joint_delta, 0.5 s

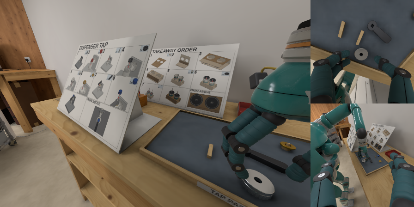R joints 21 60 30 117 133 -84 54, 335 -249 1169, 11 95 -29, 99 -13 -3, 126, tips 0 -75 146, 12 74 147, -12 74 147. L joints 122 40 -111 114 -76 54 35, 369 40 914, 0 -1 -100, 60 -80 0, 57, tips 0 38 145, 12 -37 146, -12 -37 146. Torso joints 472. Base. Head 48 22. Camera 170 69 1061, 62 69 -37, 74 -67 0

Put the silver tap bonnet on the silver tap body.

L493490491501480491521490t500495500i500505500m500505500 B500500500
